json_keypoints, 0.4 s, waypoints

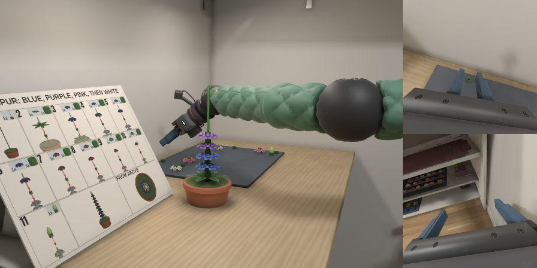R 454 -242 565, 84 0 -54, 0 -100 0, 110. L 1149 176 841, 75 12 -65, 15 -99 0, 28. Base. Camera 493 1173 1082, 46 -87 -18, -88 -47 1
{"right": {"points": [353.6, -241.8, 630.0, 454.5, -177.0, 564.8, 454.4, -307.0, 565.1]}, "left": {"points": [1058.1, 161.8, 918.6, 1152.2, 152.1, 841.0, 1145.0, 199.3, 841.0]}, "base": [0.0, 0.0, 0.000]}

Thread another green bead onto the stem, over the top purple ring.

{"right": {"points": [353.3, -241.9, 630.1, 454.2, -177.1, 564.9, 454.2, -307.1, 565.2]}, "left": {"points": [1069.5, 156.3, 900.0, 1164.0, 146.1, 823.0, 1157.2, 193.3, 823.1]}, "base": [0.1, 0.0, 0.000]}
